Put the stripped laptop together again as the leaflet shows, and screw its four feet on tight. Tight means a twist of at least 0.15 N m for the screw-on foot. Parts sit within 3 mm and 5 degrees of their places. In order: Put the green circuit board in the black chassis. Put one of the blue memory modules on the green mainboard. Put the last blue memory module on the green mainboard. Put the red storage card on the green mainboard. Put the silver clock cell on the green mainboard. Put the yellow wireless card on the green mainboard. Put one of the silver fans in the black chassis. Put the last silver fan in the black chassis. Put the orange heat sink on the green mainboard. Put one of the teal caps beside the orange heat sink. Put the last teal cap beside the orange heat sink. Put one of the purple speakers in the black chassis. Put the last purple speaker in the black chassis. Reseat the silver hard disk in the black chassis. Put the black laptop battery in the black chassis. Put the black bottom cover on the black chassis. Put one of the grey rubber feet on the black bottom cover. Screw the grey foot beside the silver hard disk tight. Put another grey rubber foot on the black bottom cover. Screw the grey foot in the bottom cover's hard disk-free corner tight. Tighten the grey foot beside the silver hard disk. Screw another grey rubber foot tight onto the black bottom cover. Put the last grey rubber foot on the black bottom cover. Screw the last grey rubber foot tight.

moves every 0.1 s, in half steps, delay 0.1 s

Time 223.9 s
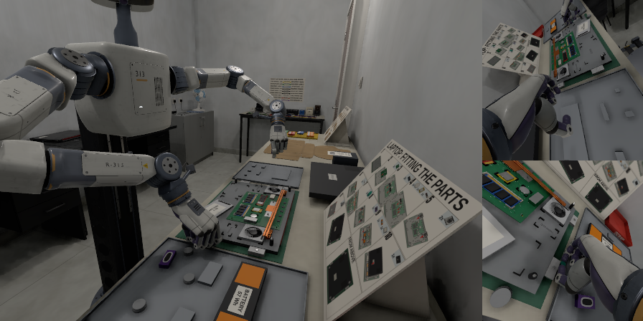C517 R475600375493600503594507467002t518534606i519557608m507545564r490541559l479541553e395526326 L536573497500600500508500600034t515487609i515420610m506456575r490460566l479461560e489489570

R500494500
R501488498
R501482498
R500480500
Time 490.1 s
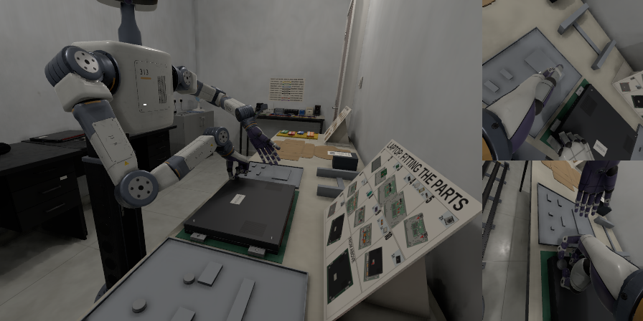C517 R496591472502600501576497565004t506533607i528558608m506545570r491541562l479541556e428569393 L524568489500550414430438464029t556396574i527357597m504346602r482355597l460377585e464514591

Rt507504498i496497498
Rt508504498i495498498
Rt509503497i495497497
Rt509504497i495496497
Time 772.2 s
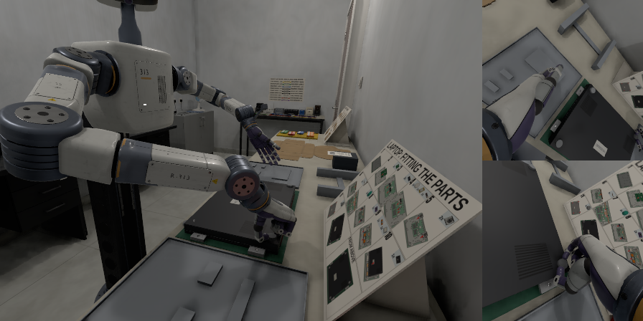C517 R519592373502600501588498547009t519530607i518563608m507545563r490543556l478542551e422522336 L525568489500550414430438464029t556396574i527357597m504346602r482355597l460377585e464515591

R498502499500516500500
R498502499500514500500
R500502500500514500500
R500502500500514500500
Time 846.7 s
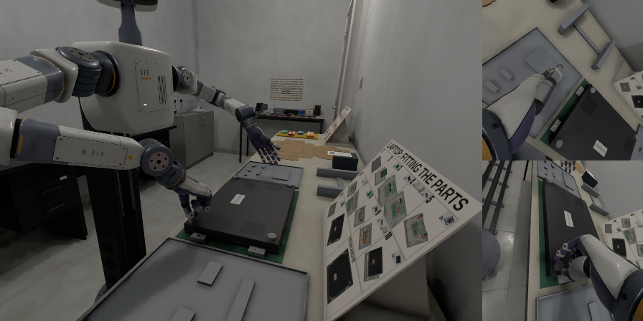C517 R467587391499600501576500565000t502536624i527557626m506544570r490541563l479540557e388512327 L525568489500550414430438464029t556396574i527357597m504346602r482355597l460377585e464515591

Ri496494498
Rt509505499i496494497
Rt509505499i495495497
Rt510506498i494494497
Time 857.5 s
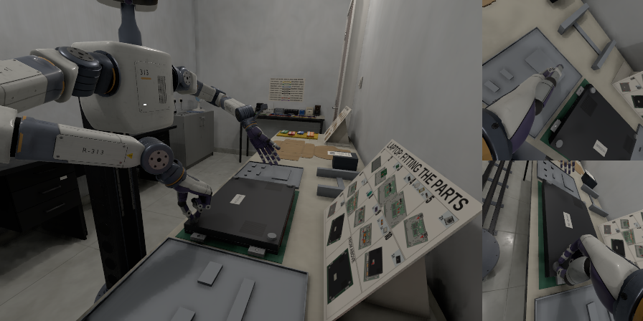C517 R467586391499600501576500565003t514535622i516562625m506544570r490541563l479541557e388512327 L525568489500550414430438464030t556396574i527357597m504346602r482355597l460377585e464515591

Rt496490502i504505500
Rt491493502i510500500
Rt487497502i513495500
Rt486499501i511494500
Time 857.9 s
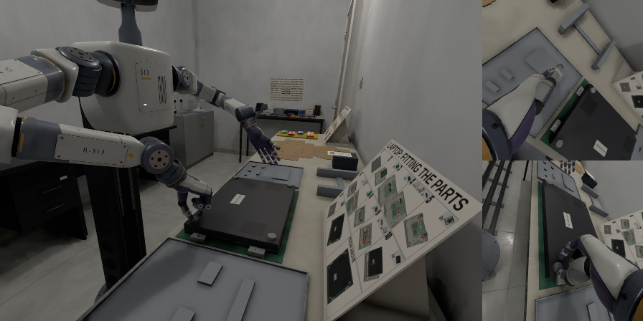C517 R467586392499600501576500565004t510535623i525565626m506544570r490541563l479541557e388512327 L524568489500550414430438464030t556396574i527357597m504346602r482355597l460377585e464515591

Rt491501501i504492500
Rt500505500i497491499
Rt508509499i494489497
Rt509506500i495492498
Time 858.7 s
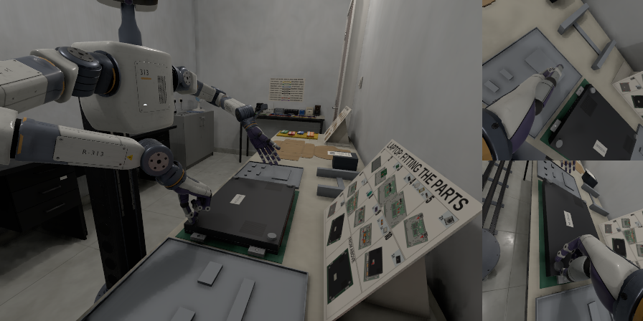C517 R467587391499600501576500565000t504536624i525558626m506544570r490541563l479541557e388512327 L525568489500550414430438464030t556396574i527357597m504346602r482355597l460377585e464515591

Rt511504498i495495497
Rt511505498i494495497
Rt511506499i495494498
Rt510506499i496495499
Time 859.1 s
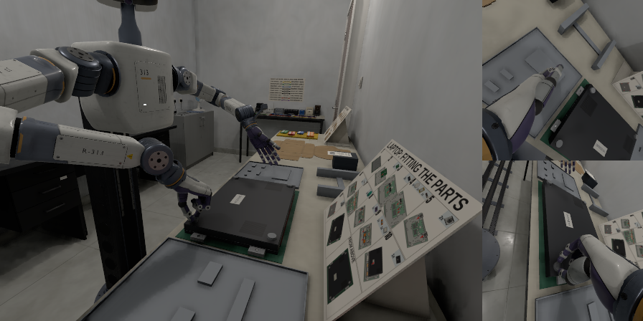C517 R467586391499600501576500565000t510536623i518557624m506544570r490541563l479541557e388512327 L525568489500550414430438464030t556396574i527357597m504346602r482355597l460377585e464515591

Rt505494501i497506501
Rt503491501i498509501
Rt502489501i499511501
Rt499490502i502507501
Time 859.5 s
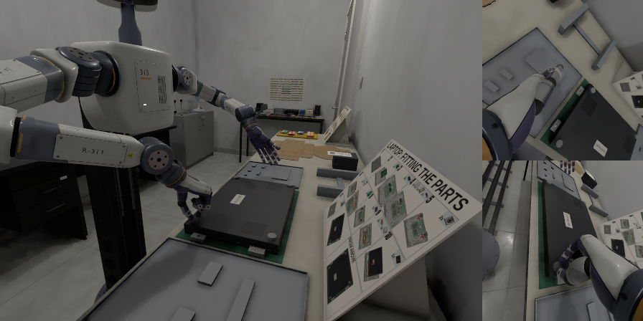C517 R467586391499600501576500565004t514535622i515564625m506544570r490541563l479541557e388512327 L525568489500550414430438464030t556396574i527357597m504346602r482355597l460377585e464515591

Rt493492502i508502500
Rt487499501i512496500
Rt487506500i512494500
Rt493507500i507493500
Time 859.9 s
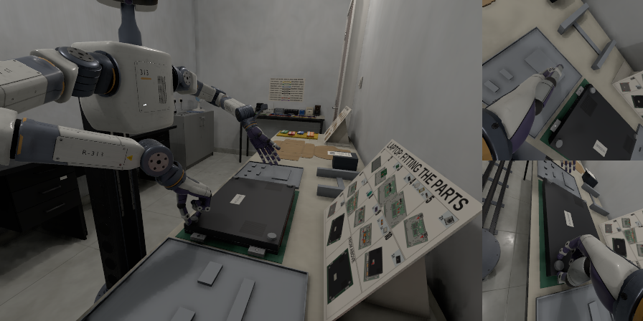C517 R467587391499600501576500565009t502529624i528563626m506544570r490541563l479541557e388512327 L525568489500550414430438464030t556396574i527357597m504346602r482355597l460377585e464515591

Rt501508500i500492499
Rt507510499i495490498
Rt508510499i494490498
Rt508505500i495494499
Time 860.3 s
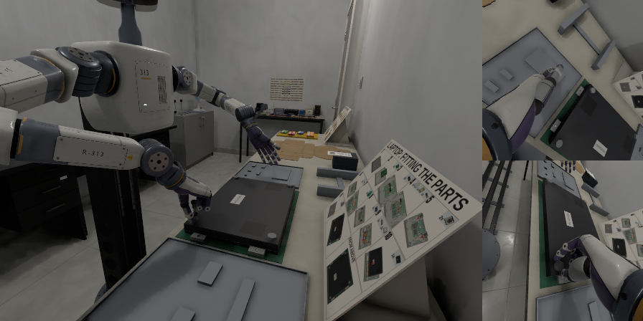C517 R467587391499600501576500565000t502536624i527556625m506544570r490541563l479541557e388512327 L525568489500550414430438464030t556396574i527357597m504346602r482355597l460377585e464515591

Rt509505500
Rt509505499i496495497
Rt510505498i495495497
Rt511505498i495495497
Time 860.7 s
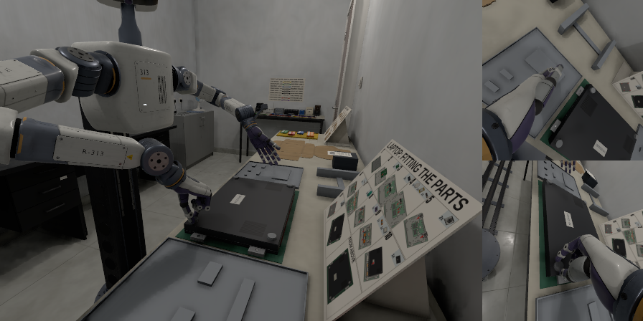C517 R467587391499600501576500565001t504535624i524559626m506544570r490541563l479541557e388512327 L525568489500550414430438464030t556396574i527357597m504346602r482355597l460377585e464515591

Rt512506498i495494497
Rt512506498i495494497
Rt511506498i496494498
hold
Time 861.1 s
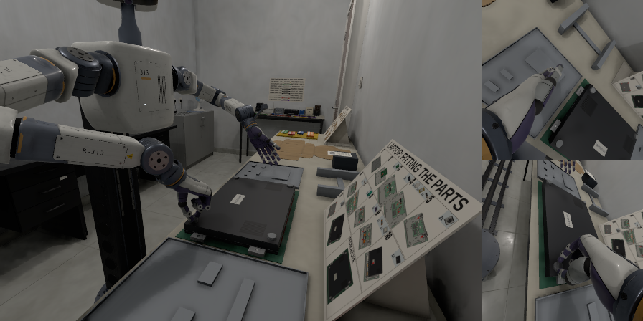C517 R467586391499600501576500565000t512536622i518558624m506544570r490541563l479541557e388512327 L525568489500550414430438464030t556396574i527357597m504346602r482355597l460377585e464515591

Rt503492502i497507502
Rt502489502i498510502
Rt500489502i499511502
Rt495491501i505505500
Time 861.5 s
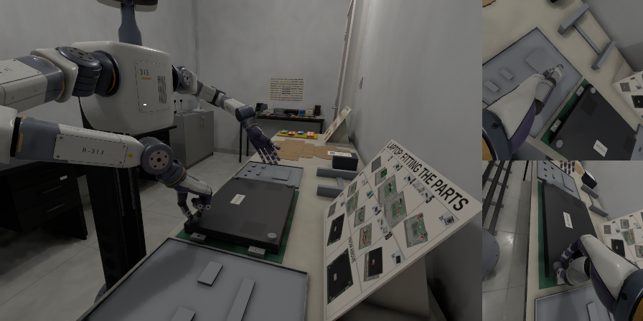C517 R467586391499600501576500565005t514534622i516566626m506544570r490541563l479541557e388512327 L525568489500550414430438464030t556396574i527357597m504346602r482355597l460377585e464515591

Rt489494502i511499500
Rt486498502i513494500
Rt489502501i509493500
Rt497507500i502492499
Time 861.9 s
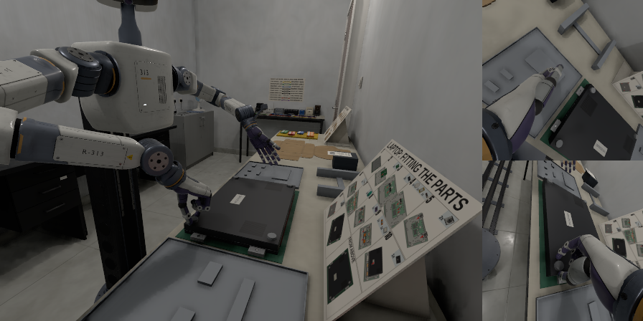C517 R467587391499600501576500565007t501531624i529562626m506544570r490541563l479541557e388512327 L525568489500550414430438464030t557396574i527357597m504346602r482355597l460377585e464515591

Rt505509499i497491498
Rt508510499i494490497
Rt509506500i496493498
Ri496494498
Rt509505499i496495498
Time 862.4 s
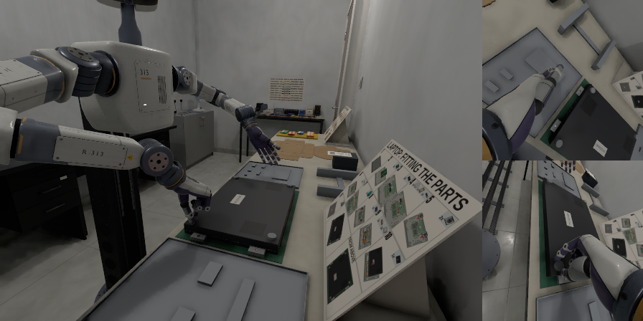C517 R467587391499600501576500565000t503536624i527557625m506544570r490541563l479541557e388512327 L525568489500550414430438464030t556396574i527357597m504346602r482355597l460377585e464515591

Rt510505499i495495498
Rt510505498i494494497
Rt511505498i494494497
Rt512506498i495493497
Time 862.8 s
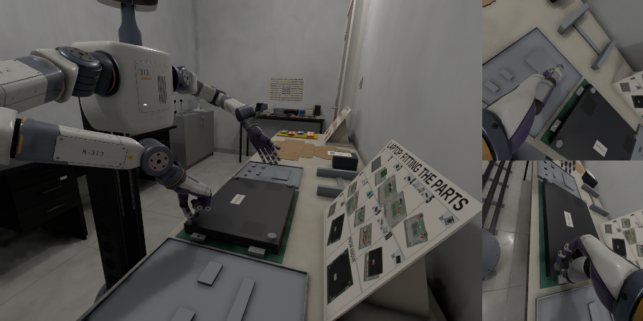C517 R467587391499600501576500565003t505534624i522560626m506544570r490541563l479541557e388512327 L525568489500550414430438464030t556396574i527357597m504346602r482355597l460377585e464515591

Rt512507498i496493498
Rt511507498
Rt506496501i497504501
Rt504491501i498508500
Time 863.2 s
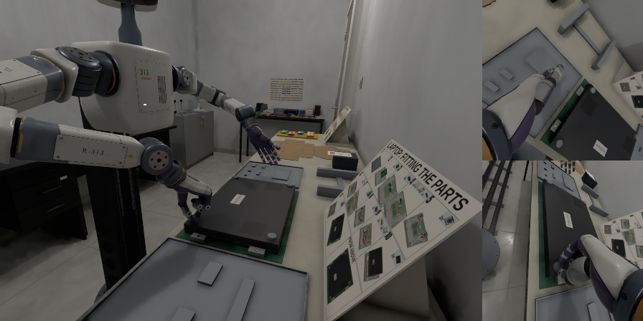C517 R467586391499600501576500565000t513536623i517558625m506544570r490541563l479541557e388512327 L524568489500550414430438464030t556396574i527357597m504346602r482355597l460377585e464515591

Rt502489502i499509501
Rt498490502i503505500
Rt492493502i509500500
Rt487496502i512495500
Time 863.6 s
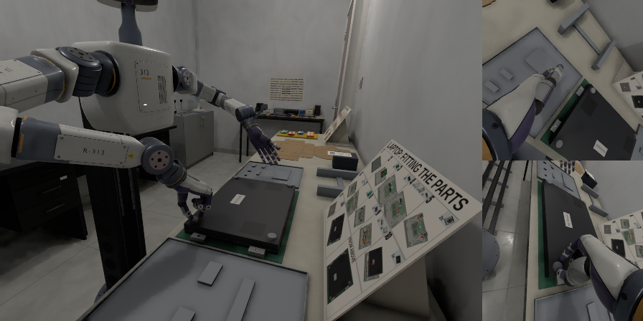C517 R467586392499600501576500565006t513534622i518567626m506544570r490541563l479541557e388512327 L525568489500550414430438464030t556396574i527357597m504346602r482355597l460377585e464515591

Rt486499501i511494500
Rt490501501i505493500
Rt501507500i499492499
Rt508510500i495490498
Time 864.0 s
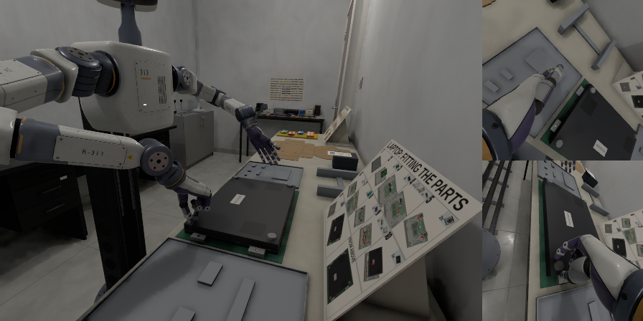C517 R467587391499600501576500565003t500534624i530560626m506544570r490541563l479541557e388512327 L525568489500550414430438464030t557396574i527357597m504346602r482355597l460377585e464515591

Rt509506500i494492498
Rt508505500
R500500500t509505499i496494498
Rt510505498i496494497
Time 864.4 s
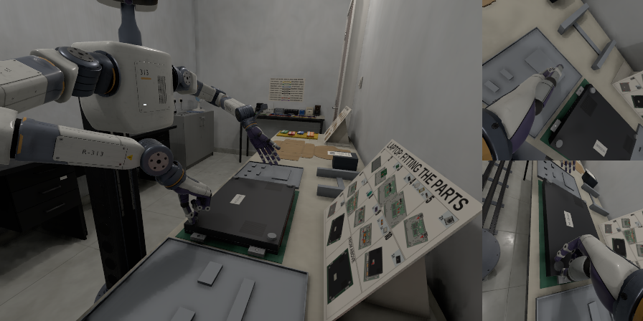C517 R467587391499600501576500565000t503536624i526558626m506544570r490541563l479541557e388512327 L525568489500550414430438464030t556396574i527357597m504346602r482355597l460377585e464515591

Rt510505498i495494497
Rt511505498i494494497
Rt511506498i494494497
Rt512506498
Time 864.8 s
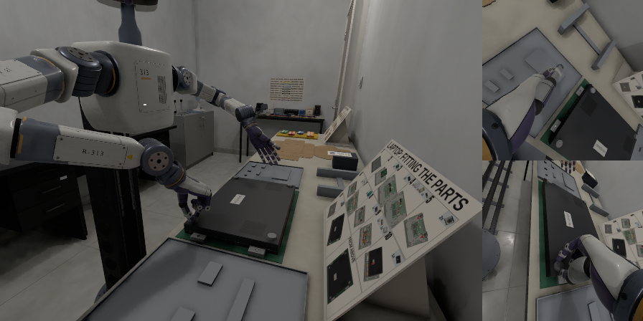C517 R467587391499600501576500565002t506534623i521559625m506544570r490541563l479541557e388512327 L525568489500550414430438464030t556396574i527357597m504346602r482355597l460377585e464515591

Ri497494498
Rt505494501i497505501
Rt503491502i498508502
Rt502489502i499510502
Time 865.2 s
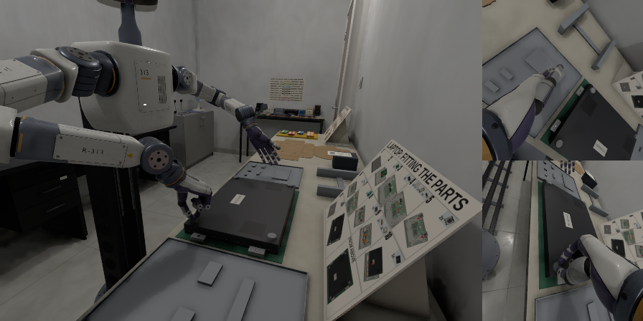C517 R467586391499600501576500565000t514535622i516558624m506544570r490541563l479541557e388512327 L524568489500550414430438464030t556396574i527357597m504346602r482355597l460377585e464515591

Rt499491502i501508501
Rt493497500i506502500
Rt487503500i511497500
Rt486507500i512494500
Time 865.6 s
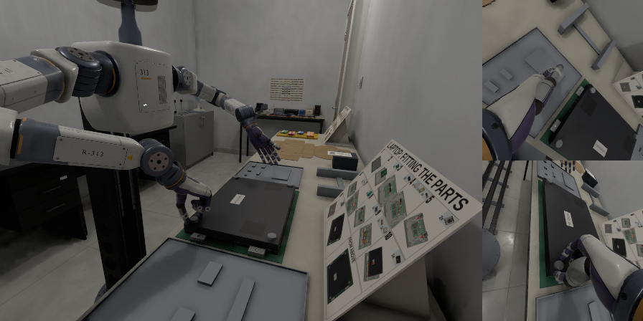C517 R467587391499600501576500565014t510526624i520567626m506544570r490541563l479541557e388512327 L525568489500550414430438464030t556396574i527357597m504346602r482355597l460377585e464515591

Rt492508500i508493500
Rt499508500i501492499
Rt506510499i496490498
Rt508510499i494490497
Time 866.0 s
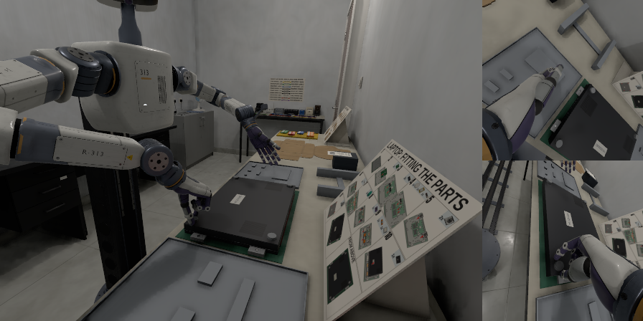C517 R467587391499600501576500565001t501535624i529558626m506544570r490541563l479541557e388512327 L525568489500550414430438464030t556396574i527357597m504346602r482355597l460377585e464515591

Rt509505499i496494498
hold
Ri496495498
Rt508505499
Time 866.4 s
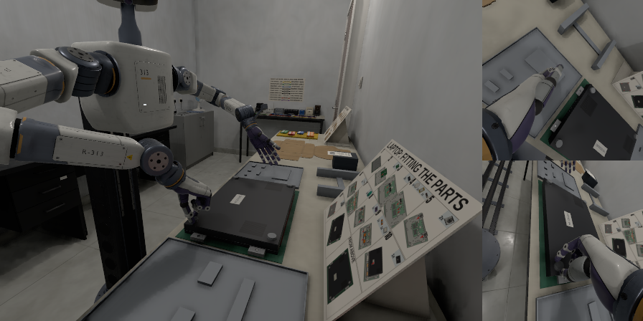C517 R467587391499600501576500565000t503535624i527557626m506544570r490541563l479541557e388512327 L525568489500550414430438464030t556396574i527357597m504346602r482355597l460377585e464515591

Rt509505499
Ri496494497
Rt509506499
Rt509506499
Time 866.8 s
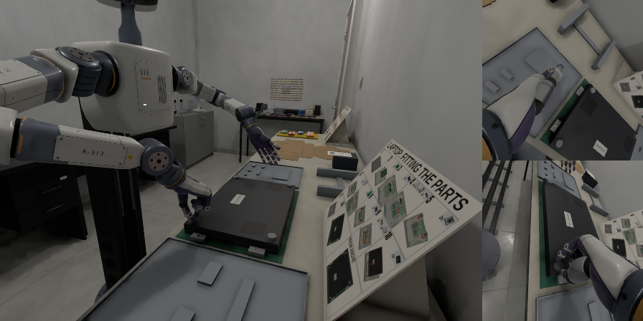C517 R467587391499600501576500565002t505534624i523559625m506544570r490541563l479541557e388512327 L525568489500550414430438464030t556396574i527357597m504346602r482355597l460377585e464515591

Ri497494498
Rt502496501i499504501
Rt501493501i501507501
Rt500493500i502507500
Rt498497500i504503500
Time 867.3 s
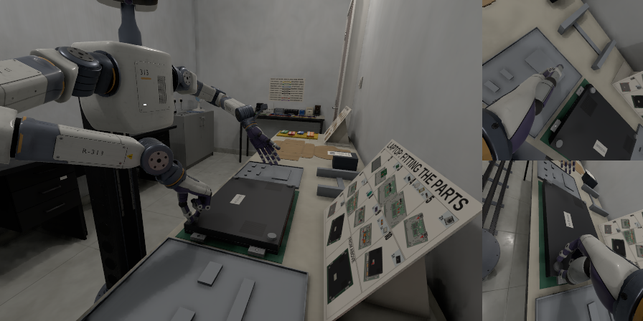C517 R467587391499600501576500565009t506530624i522563626m506544570r490541563l479541557e388512327 L525568489500550414430438464030t556396574i527357597m504346602r482355597l460377585e464515591

Rt495501500i506499500
Rt494504500i507496500
Rt494505500i505495500
Rt499506500i500494500
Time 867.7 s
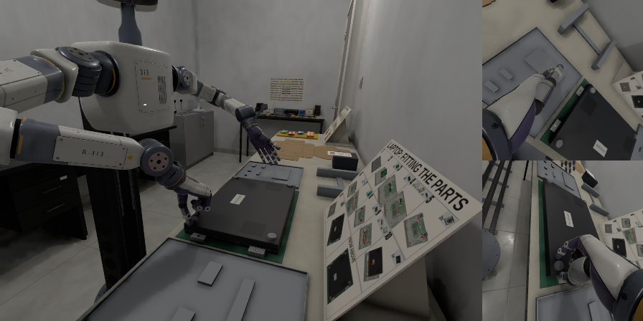C517 R467587391499600501576500565008t501530624i530563626m506544570r490541563l479541557e388512327 L525568489500550414430438464030t556396574i527357597m504346602r482355597l460377585e464515591

Rt505509500i496492499
Rt509510499i494490497
Rt509506500i495493498
hold
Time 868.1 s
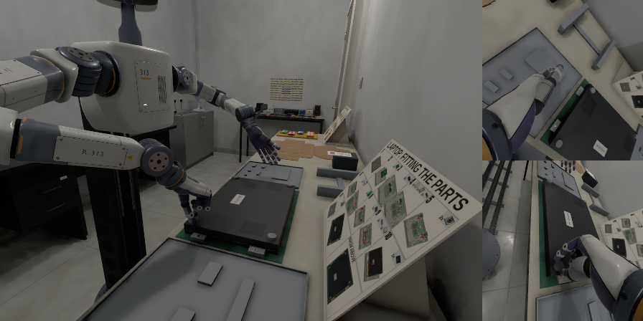C517 R467587391499600501576500565000t503536624i527557626m506544570r490541563l479541557e388512327 L525568489500550414430438464030t556396574i527357597m504346602r482355597l460377585e464515591

Ri497494498
Ri497494498
Rt508506499
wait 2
Rt508505499i497494498
hold
Rt501499500i500501500
Rt499497500i502503500
Rt498496500i503504499
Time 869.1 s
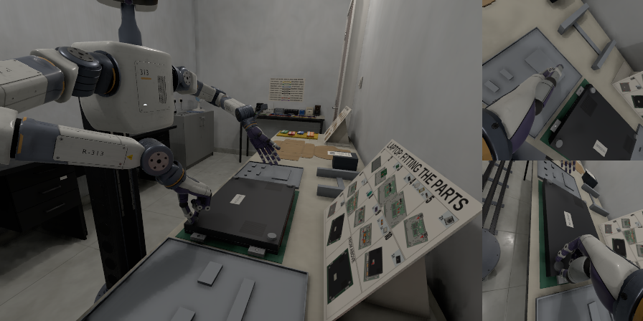C517 R467587391499600501576500565003t503534624i525559626m506544570r490541563l479541557e388512327 L525568489500550414430438464030t556396574i527357597m504346602r482355597l460377585e464515591

Rt498497500
Rt497499500i503501500
Rt497501500i503499500
Rt497502500i503498500
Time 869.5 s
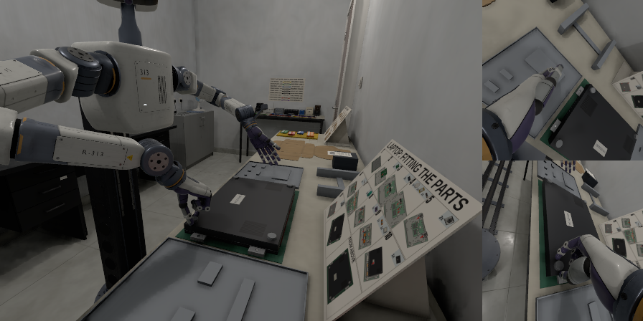C517 R467587391499600501576500565007t500531624i529562626m506544570r490541563l479541557e388512327 L525568489500550414430438464030t556396574i527357597m504346602r482355597l460377585e464515591

Rt500504500i501496500
Rt504506500i497494499
Rt508509499i494491498
Rt509509499i494491498
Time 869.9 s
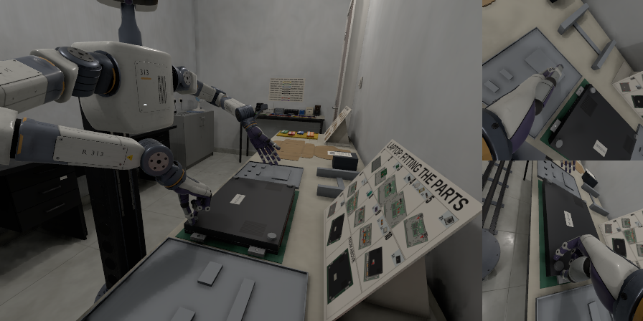C517 R467587391499600501576500565000t501535624i529557625m506544570r490541563l479541557e388512327 L525568489500550414430438464030t556396574i527357597m504346602r482355597l460377585e464515591

Rt508505500i496494499
hold
hold
hold
Ri497495498
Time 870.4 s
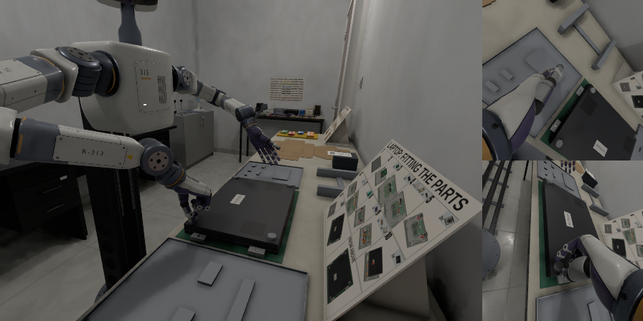C517 R467587391499600501576500565000t503535624i526557626m506544570r490541563l479541557e388512327 L525568489500550414430438464030t556396574i527357597m504346602r482355597l460377585e464515591

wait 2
Rt508505499
hold
Rt504505499i499495498
Rt499500500i502501499
Rt496497500i504504500
Rt498495500i502505500
Rt503493500i497507500
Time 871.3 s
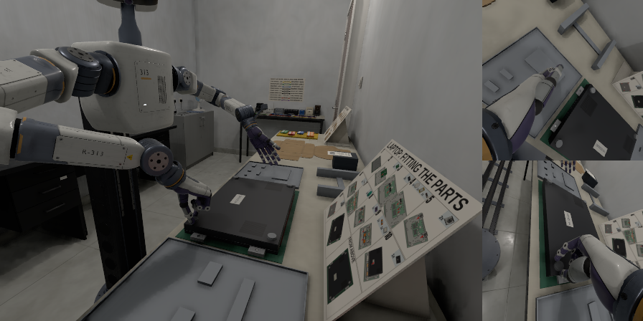C517 R467587391499600501576500565004t501533624i529561625m506544570r490541563l479541557e388512327 L525568489500550414430438464030t556396574i527357597m504346602r482355597l460377585e464515591

Rt509493500i491507500
Rt512494500i488505500
Rt499501500i501499500
Rt501500500i499500500m500500502r500500501
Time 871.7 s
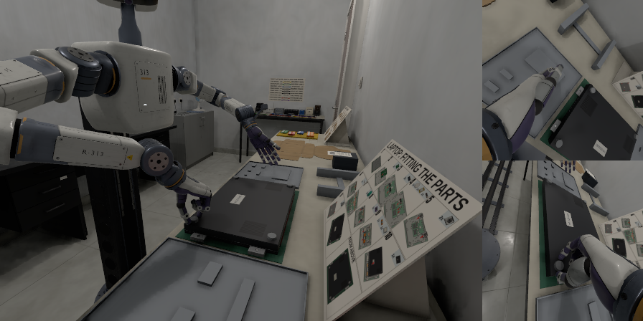C517 R467587391499600501576500565014t510526624i519567626m506544570r490541563l479541557e388512327 L525568489500550414430438464030t556396574i527357597m504346602r482355597l460377585e464515591

Rt505499500i497501500m500500505r500500502l500499502
Rm500500504r500499503l500498503
Rt505499500
Ri498500500
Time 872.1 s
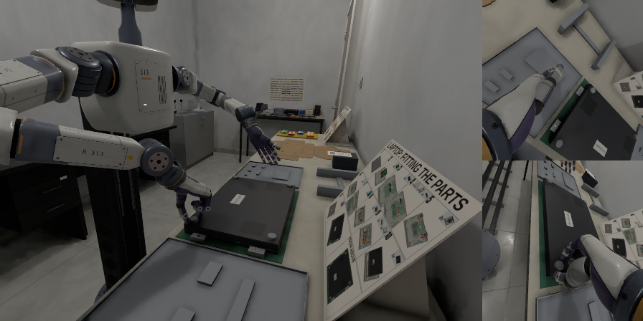C517 R467587391499600501576500565015t515526624i516568626m506544574r490540566l479539560e388512327 L525568489500550414430438464030t556396574i527357597m504346602r482355597l460377585e464515591

hold
R500502500
hold
R500504500
hold
R500500500
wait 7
Rt500504500i500495500
hold
